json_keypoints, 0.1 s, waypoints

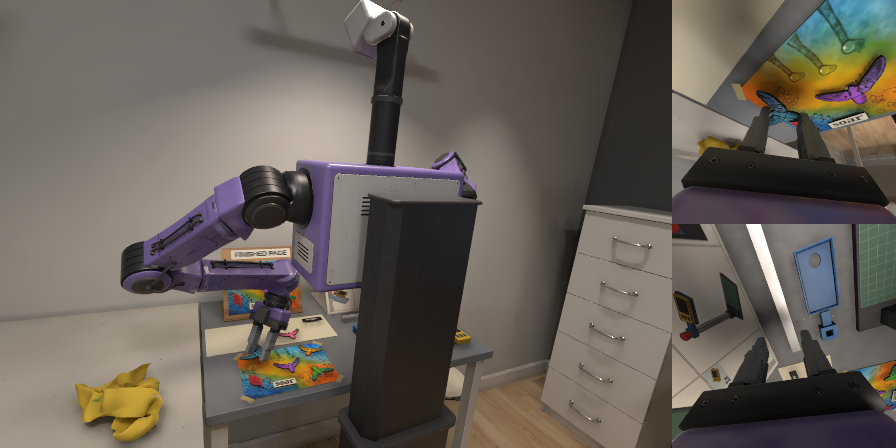R 348 -188 115, -1 0 -100, -98 18 1, 46. L 201 216 41, -25 38 -89, -83 -56 0, 39. Base. Camera -559 398 560, 88 -44 -21, -43 -90 8
{"right": {"points": [349.0, -188.3, 234.7, 380.8, -194.0, 114.5, 315.7, -182.4, 115.0]}, "left": {"points": [231.4, 170.1, 147.4, 177.0, 199.4, 40.5, 225.9, 232.1, 40.7]}, "base": [0.0, 0.0, 0.000]}

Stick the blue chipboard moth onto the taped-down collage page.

{"right": {"points": [348.3, -186.8, 233.9, 380.1, -193.6, 113.7, 314.9, -182.1, 114.0]}, "left": {"points": [231.4, 170.0, 124.1, 180.5, 201.6, 17.2, 222.1, 229.6, 17.4]}, "base": [0.0, 0.0, 0.001]}
